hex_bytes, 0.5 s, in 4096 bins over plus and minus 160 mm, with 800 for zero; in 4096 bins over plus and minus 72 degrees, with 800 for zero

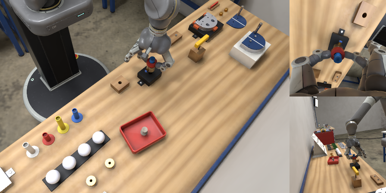R 94 719 582, 0 100 0, -88 0 48, 33, tips 0 -30 158, 30 96 176, 0 27 160, -30 95 176. Camera 809, 8 86 51, 100 -9 0

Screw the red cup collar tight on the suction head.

8037FF7F97F9800495B9380072085080080080080093487F800800800
